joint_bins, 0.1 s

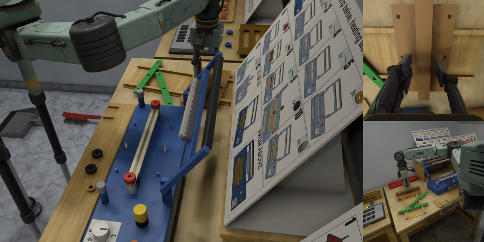R joints 39 105 -88 102 105 -89 -17, 712 116 71, 0 0 -100, 98 -17 0, 41. Torso joints 603. Base. Camera 793 -822 660, -13 76 -64, 99 14 -4

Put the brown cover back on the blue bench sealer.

128 128 128 128 127 128 128 88 128 128 128 128
